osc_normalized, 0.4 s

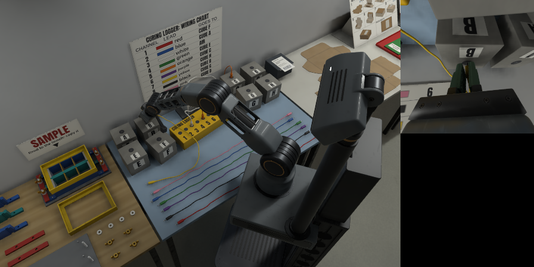R 694 -154 131, 47 -18 -86, 34 94 -1, 10. Base. Camera 79 667 1242, 24 -57 -78, -94 -34 -4

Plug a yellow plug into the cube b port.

[0.000, 0.000, -0.033, 0.000, 0.000, 0.000, 1.00, 0.000, 0.000, 0.000]
